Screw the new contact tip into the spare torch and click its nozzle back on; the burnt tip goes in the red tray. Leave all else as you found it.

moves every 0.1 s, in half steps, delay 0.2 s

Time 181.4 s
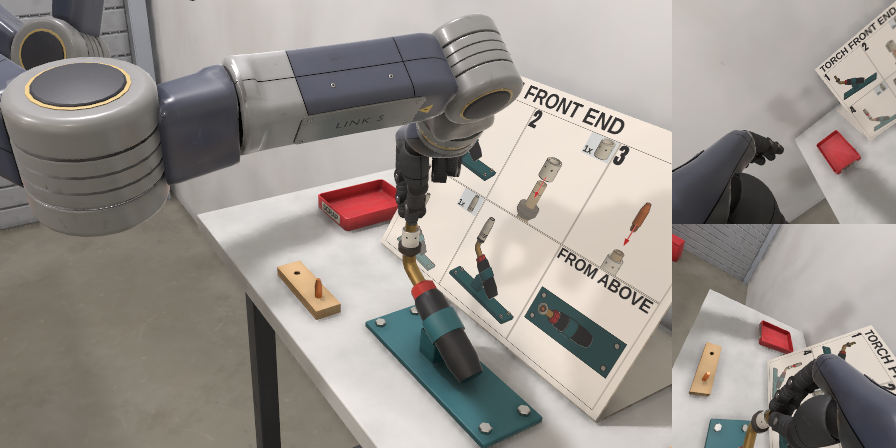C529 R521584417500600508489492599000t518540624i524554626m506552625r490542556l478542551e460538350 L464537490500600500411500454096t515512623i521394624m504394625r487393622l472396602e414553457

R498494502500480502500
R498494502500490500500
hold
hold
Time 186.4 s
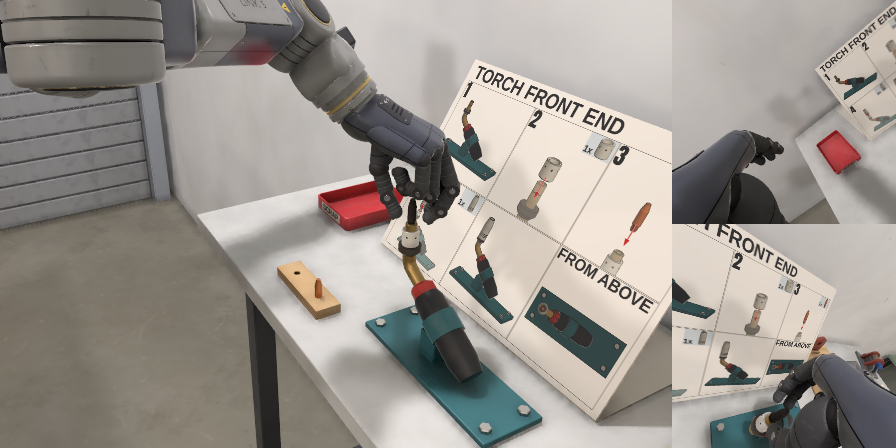C529 R521584418509600498597491476023t515528624i524565626m506566626r490541566l479539559e461518354 L464537490500600500411500454096t515512623i521394624m504394625r487393622l472396602e413553457

R498498502500536500500e516502542
R498498502500536500500
R498498502498536500500
R496500502498536500500e512500544
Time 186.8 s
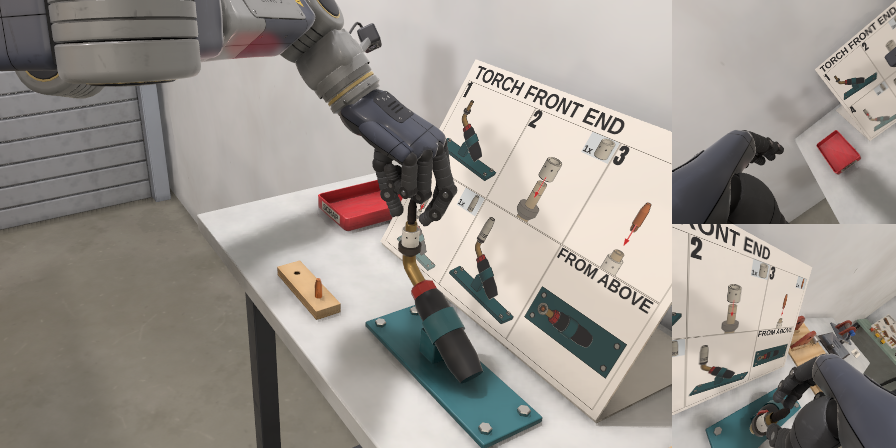C529 R521584418508600496586491450023t515528624i524565626m506566626r490541566l479539559e465519362 L464537490500600500411500454096t515512623i521394624m504394625r487393622l472396602e413553457

R498498502500536500500
R498496502500536500500
R496498502500536500500e508506542
R496498502500536500500
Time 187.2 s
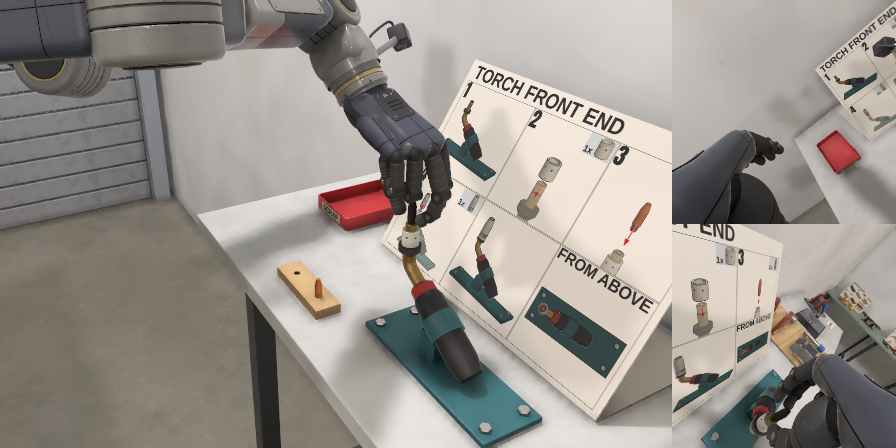C529 R522584418507600494569491429023t515528624i524565626m506566626r490541566l479539559e467519371 L464537490500600500411500454096t515512623i521394624m504394625r487393622l472396602e413553457

R498498500500534500500
R498498502500528500500
R496498502500520500500
R496498500500510500500
